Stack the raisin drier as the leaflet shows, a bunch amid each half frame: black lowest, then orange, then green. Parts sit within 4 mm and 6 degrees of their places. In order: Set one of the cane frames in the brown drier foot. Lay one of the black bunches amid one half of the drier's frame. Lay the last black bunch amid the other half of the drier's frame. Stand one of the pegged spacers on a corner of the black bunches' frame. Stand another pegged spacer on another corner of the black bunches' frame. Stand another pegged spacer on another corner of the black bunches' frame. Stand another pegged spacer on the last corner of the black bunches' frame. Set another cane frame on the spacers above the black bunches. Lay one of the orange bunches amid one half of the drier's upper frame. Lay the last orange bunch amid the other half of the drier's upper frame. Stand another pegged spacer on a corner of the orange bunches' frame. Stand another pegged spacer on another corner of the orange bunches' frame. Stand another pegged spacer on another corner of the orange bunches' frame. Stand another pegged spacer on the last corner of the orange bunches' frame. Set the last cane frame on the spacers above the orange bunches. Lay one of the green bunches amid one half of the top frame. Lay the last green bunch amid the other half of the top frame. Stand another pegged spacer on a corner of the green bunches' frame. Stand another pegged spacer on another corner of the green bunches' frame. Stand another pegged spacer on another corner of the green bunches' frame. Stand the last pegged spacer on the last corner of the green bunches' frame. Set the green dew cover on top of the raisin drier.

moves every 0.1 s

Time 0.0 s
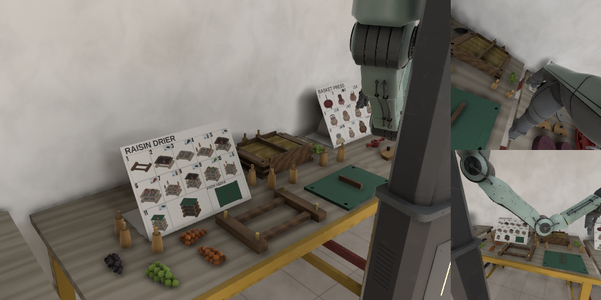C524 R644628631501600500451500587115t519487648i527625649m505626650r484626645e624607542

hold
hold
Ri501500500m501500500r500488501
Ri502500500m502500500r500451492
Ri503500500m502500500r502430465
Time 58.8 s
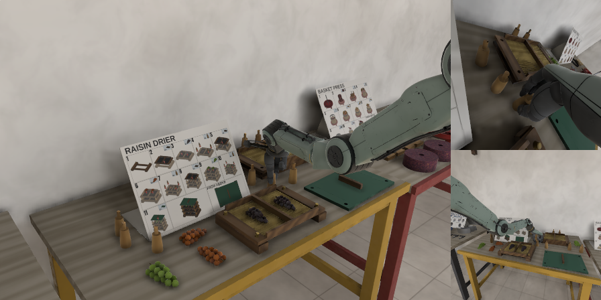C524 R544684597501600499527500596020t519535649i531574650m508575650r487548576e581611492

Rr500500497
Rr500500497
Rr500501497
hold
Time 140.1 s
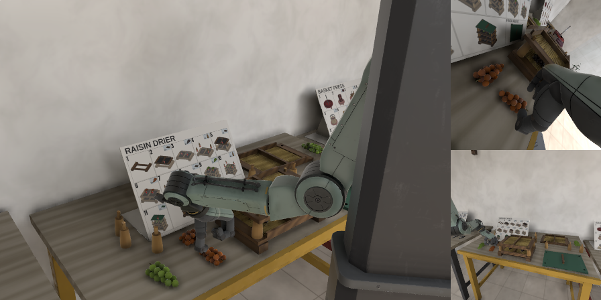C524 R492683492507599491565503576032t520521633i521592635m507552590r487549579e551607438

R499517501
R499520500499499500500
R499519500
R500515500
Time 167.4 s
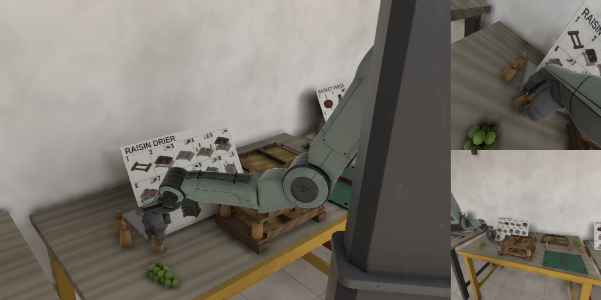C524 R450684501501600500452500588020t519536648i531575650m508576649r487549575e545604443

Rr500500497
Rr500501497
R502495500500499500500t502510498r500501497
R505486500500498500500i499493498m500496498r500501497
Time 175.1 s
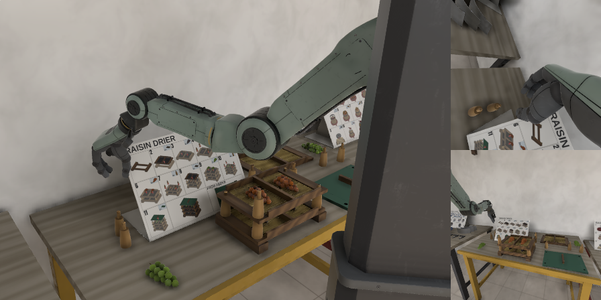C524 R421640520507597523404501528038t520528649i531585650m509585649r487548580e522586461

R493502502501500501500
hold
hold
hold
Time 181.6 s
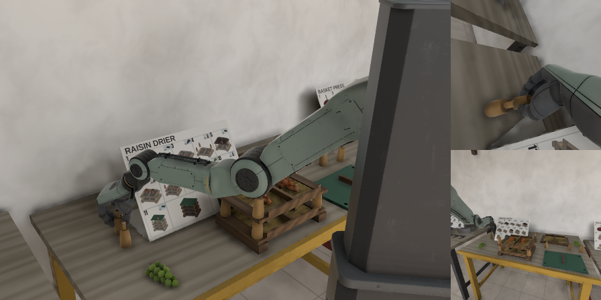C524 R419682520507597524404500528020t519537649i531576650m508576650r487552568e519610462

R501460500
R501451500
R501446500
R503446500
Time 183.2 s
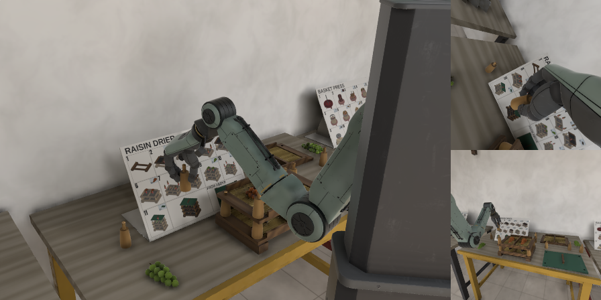C524 R474643520510597523410499543020t519537649i531575650m508576650r487552568e553633452

R548505524500505499500
R547507526500505499500
R542508524500505499500
R535508519500504499500
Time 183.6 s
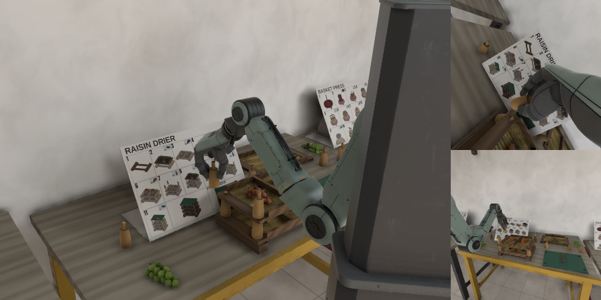C524 R495646530512597522413500550020t519537649i531575650m508576650r487552568e562635451

R523509512
R513511507500501499500
R505509503
R501505500
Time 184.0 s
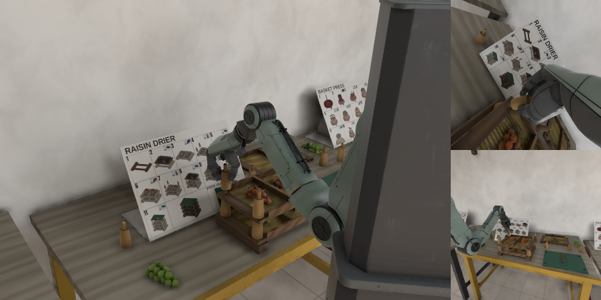C524 R502650534513597521414500551020t519537649i531575650m508576650r487552568e565636450

R500503499
hold
R500500500
hold
R500500500
R500502499
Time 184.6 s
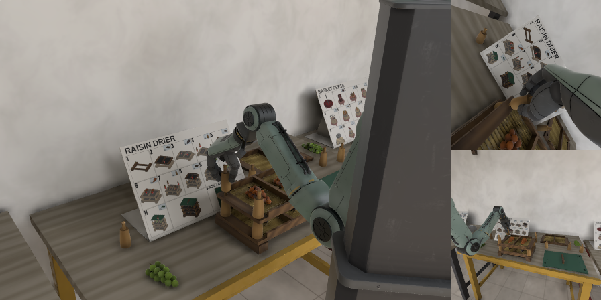C524 R501651533513597521414501551020t519537649i531575650m508576650r487552568e565636450

R500503497500501501500
R500504497
R500505499
R500506500
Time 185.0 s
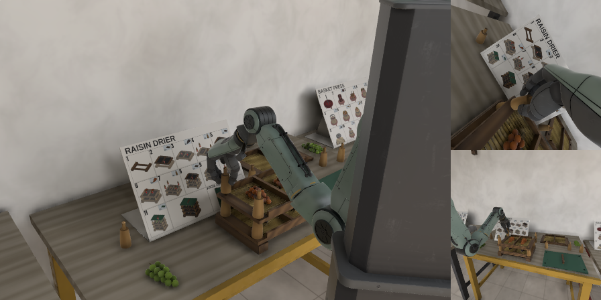C524 R501653533513597521415500552020t519537649i531575650m508576650r487552568e566636448

R499506500
R499506500
R500506500
R500505499t502513497r500500499
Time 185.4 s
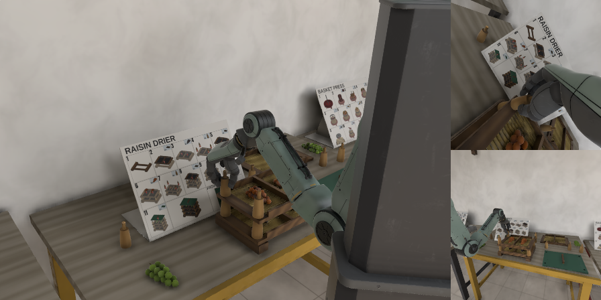C524 R501656533513597521415500552020t519537649i531575650m508576650r487552568e567637447

R500503499
hold
hold
R500502500t501507498i499496499m500497499
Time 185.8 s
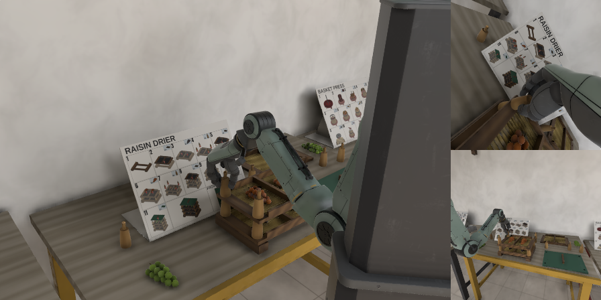C524 R501656533513597521415500552020t519536649i530575650m508576650r487552567e567637447

R500501500t500501500i500499500m500499500
Rt500499500i500501500m500501500
hold
Rt501500500i500501500m500501500
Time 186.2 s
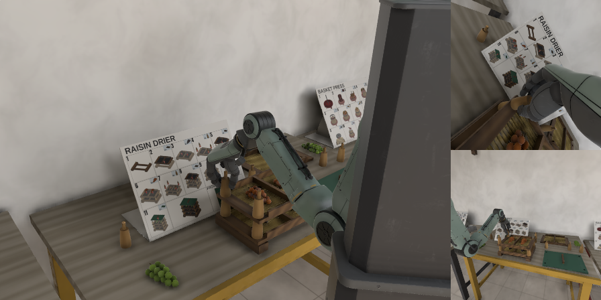C524 R501656533513597521415500552023t519534649i531576650m508577650r487552567e567637447

R500500499t500499500i500502500m500501500
Rt500496500i500505500m500505500
R500498500t500492500i500508500m500509500r500498505
R500488500t501494500m500507500r500497508
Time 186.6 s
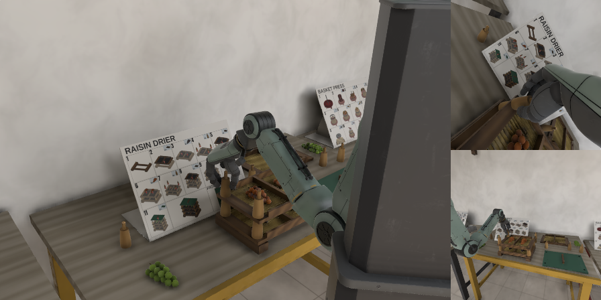C524 R501656532513597521415500552032t519530649i531581650m508582650r487551568e567637447

R498477499m500503500r500498509
R492466497r500499507
R483461494499500500500
R470471489497500501500r500500502
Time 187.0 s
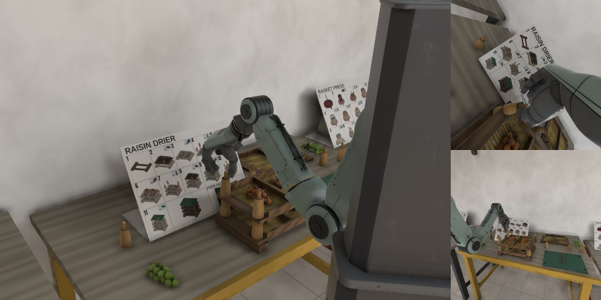C524 R498643531512597521415500552039t520527649i531585650m508585650r487549578e562635453

R458487484496500502500r500500501
R452503483496500502500r500500501
R451512483496500502500
R452517483496500503500t500501500
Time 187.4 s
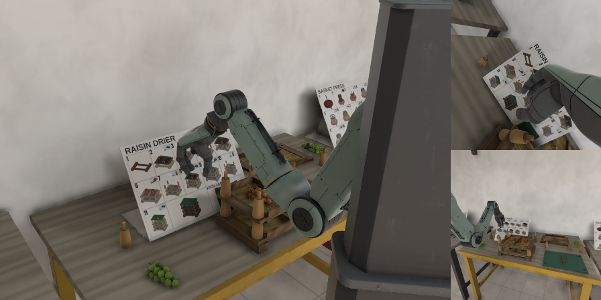C524 R478642524510598515415501552039t520527649i531585650m508585650r487549579e552631455

R453519483496500503500
R454519484496499503500
R454519485496499503500
R453520485497500503500
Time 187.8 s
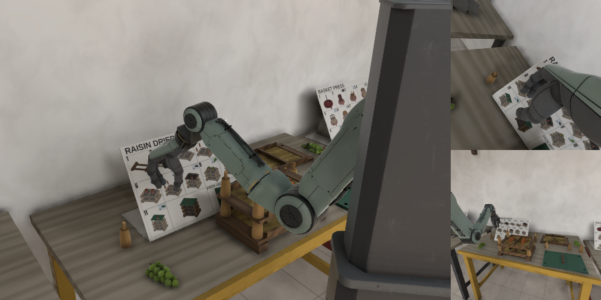C524 R457650516507599509414502552038t520528649i531585650m508585650r487549579e544628455

R452522484497500504500
R453523484497500504500
R455523485497500503500
R460523486497500503500
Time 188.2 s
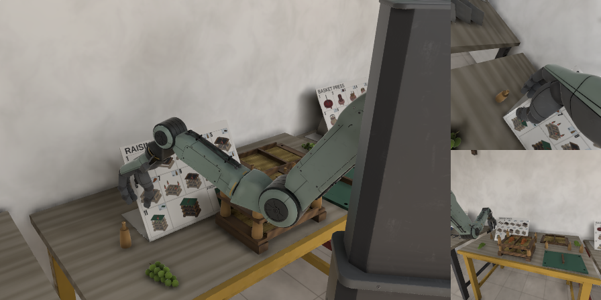C524 R436660509504600504414502552038t520528649i531585650m508585650r487549579e534624455

R468522488497500503500
R481519493
R494513499
R500507501500500502500
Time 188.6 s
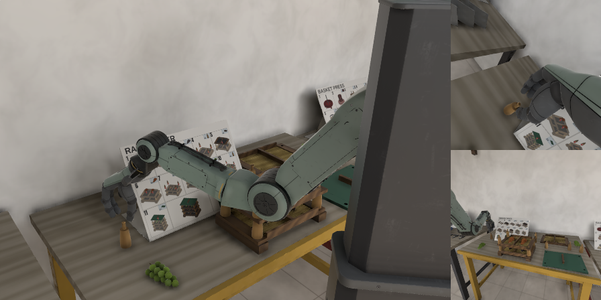C524 R426667506503600501414502552038t520528649i531585650m508585650r487549579e529621455

hold
hold
hold
R500511500
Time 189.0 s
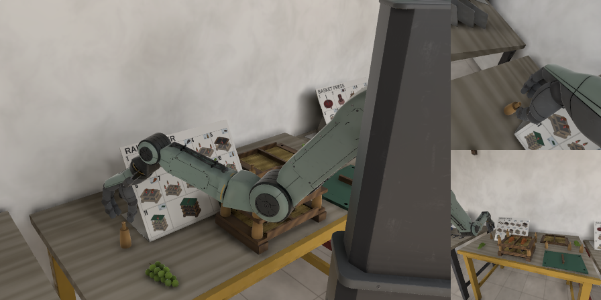C524 R426668506501600501414501552038t520528649i531585650m508585650r487549579e530621455

R499522499
R500527499
R500527500
R501522500
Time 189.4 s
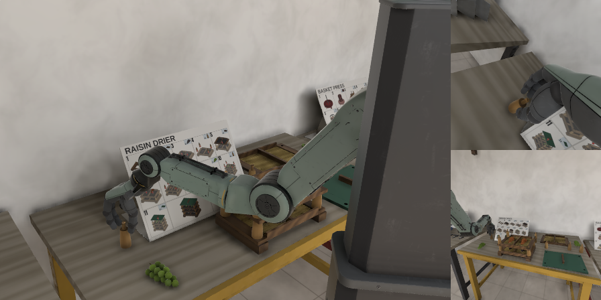C524 R426679506502600500414501552038t520528649i531585650m508585650r487549579e530621455

R500515500
R500509500
R500506499
hold
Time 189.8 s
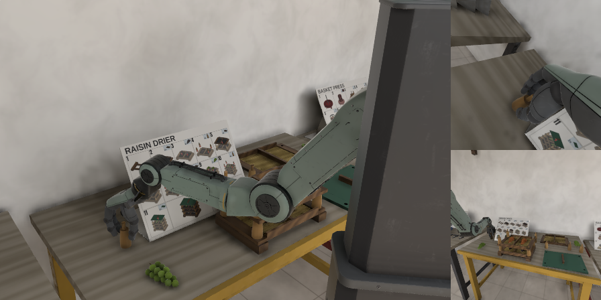C524 R426684506501600501414501552038t520528649i531585650m508585650r487549579e530621455

hold
hold
Rt500504500i500495500m500496500
Rt500506500i500494500m500494500
Rt500506500i500494500m500494500
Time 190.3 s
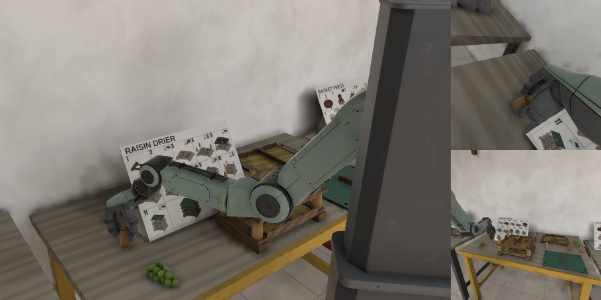C524 R426684506501600501414501552031t520531649i531581650m508582650r487549579e530622454

Rt500505500i500494500m500494500
Rt500505500i500494500m500494500
Rt500505500i500494500m500494500
Rt500503499i500498499m500498499
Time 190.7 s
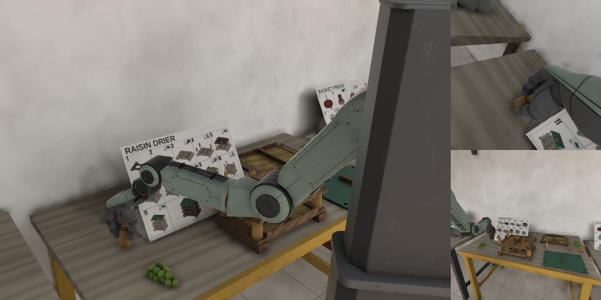C524 R426684506501600501414501552022t520535650i531575651m508576651r487549579e530622454

Rt500508498i499497499m500497498r500500499
Rt501513496i499495498m500495497r500500496
Rt501514496i499493498m500494497
Rt501514496i499492498m500493497r500500496
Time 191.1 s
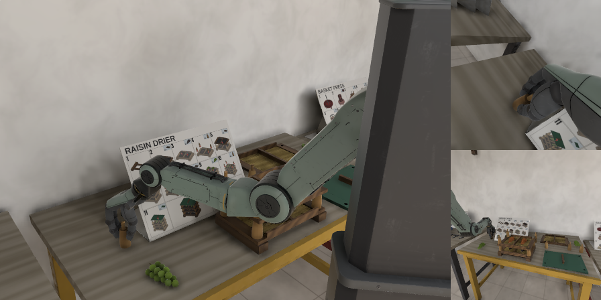C524 R426684506501600501414501552020t520536649i531575650m508576650r487549576e530622454

R500493501r500500497
R501482501r500500497
R506469501500501500500r500501497
R515460501500503500500
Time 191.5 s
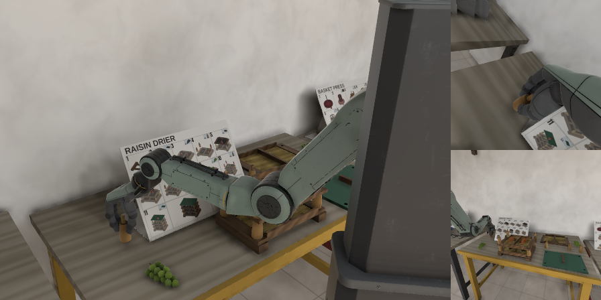C524 R427677506501600501415500552020t520536649i531575650m508576650r487549572e531622454

R525457502500505500500r500501497
R535460504500506499500
R543467506499508499500r500501497
R548473505499509499500
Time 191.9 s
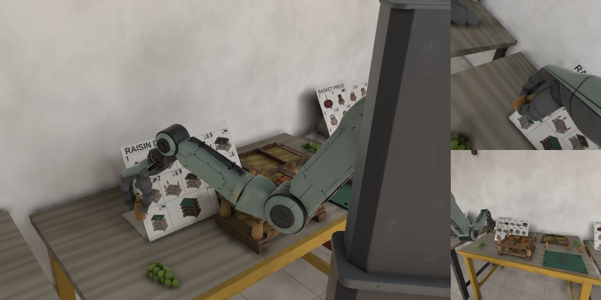C524 R441659507500600501420499560020t520536649i531575650m508576650r487550569e540628452

R551477505500510499500
R552481504500510499500
R553484505499510498500
R554487507499510498500
